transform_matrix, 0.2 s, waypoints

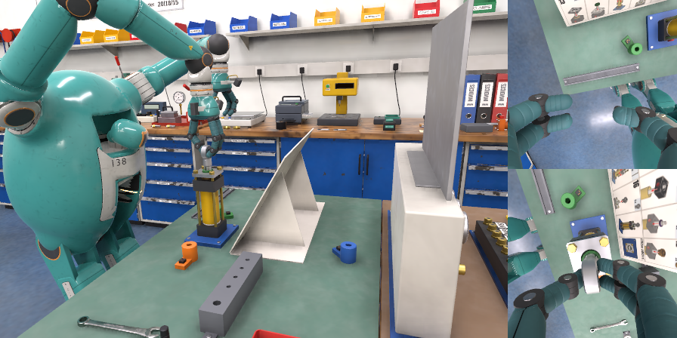R 405 1 253, 1 0 -100, 99 -14 1, 8, tips 0 -11 143, 12 13 147, -12 15 147. L 330 277 307, 0 0 -100, -25 -97 0, 41, tips 0 30 129, 12 -28 130, -12 -28 130. Base. Camera 850 -850 457, -33 91 -26, 94 33 -4
right matrix: 0.139 0.990 0.012 0.405 0.990 -0.139 -0.001 0.001 0.001 0.011 -1.000 0.253; gripper: 0.008; thumb: 0.000 -0.011 0.143; index: 0.012 0.013 0.147; middle: -0.012 0.015 0.147
left matrix: 0.968 -0.250 0.000 0.330 -0.250 -0.968 0.001 0.277 -0.001 -0.001 -1.000 0.307; gripper: 0.041; thumb: 0.000 0.030 0.129; index: 0.012 -0.028 0.130; middle: -0.012 -0.028 0.130
base: 0.000 0.000 0.000

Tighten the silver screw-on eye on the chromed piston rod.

right matrix: 0.145 0.989 -0.005 0.405 0.989 -0.145 0.002 0.002 0.001 -0.006 -1.000 0.252; gripper: 0.014; thumb: 0.000 -0.016 0.143; index: 0.012 0.018 0.146; middle: -0.012 0.020 0.147
left matrix: 0.968 -0.250 -0.002 0.331 -0.250 -0.968 0.000 0.277 -0.002 0.000 -1.000 0.306; middle: -0.012 -0.029 0.130
